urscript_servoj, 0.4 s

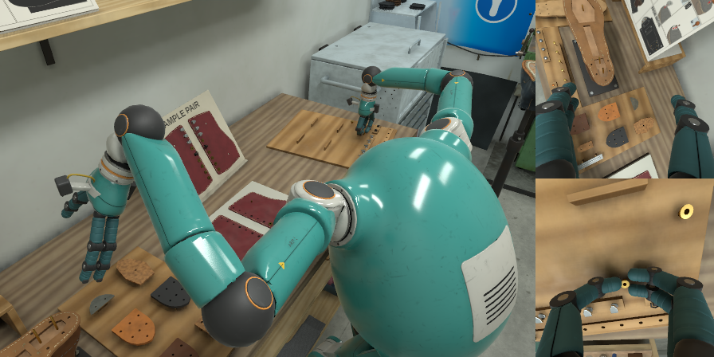R joints 86 90 -67 84 -82 80 -93, 522 -475 835, 0 0 -100, 31 -95 0, 7, tips 0 -12 130, 12 12 130, -12 12 131. L joints 117 146 -62 119 -94 104 -5, 244 625 1129, 20 54 -82, 98 -7 19, 126, tips 0 75 145, 12 -74 147, -12 -74 147. Torso joints 392. Base. Camera -338 676 1611, 64 -50 -58, -62 -79 0
servoj([1.5000, 1.5733, -1.1723, 1.4651, -1.4364, 1.4018, -1.6248]) # right
rq_move(241) # right
set_thumb([0.000, -0.012, 0.130]) # right
set_index([0.012, 0.012, 0.130]) # right
set_middle([-0.012, 0.012, 0.131]) # right
servoj([2.0419, 2.5568, -1.0828, 2.0772, -1.6373, 1.8183, -0.0958]) # left
rq_move(0) # left
set_thumb([0.000, 0.075, 0.145]) # left
set_index([0.012, -0.074, 0.147]) # left
set_middle([-0.012, -0.074, 0.147]) # left
set_torso([0.392])
set_base([0.000, 0.000, 0.0000])

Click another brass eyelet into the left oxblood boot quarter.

servoj([1.5001, 1.5726, -1.1725, 1.4639, -1.4364, 1.4019, -1.6255]) # right
rq_move(250) # right
set_thumb([0.000, -0.013, 0.130]) # right
set_index([0.012, 0.004, 0.131]) # right
set_middle([-0.012, 0.010, 0.131]) # right
set_base([0.000, 0.000, 0.0002])
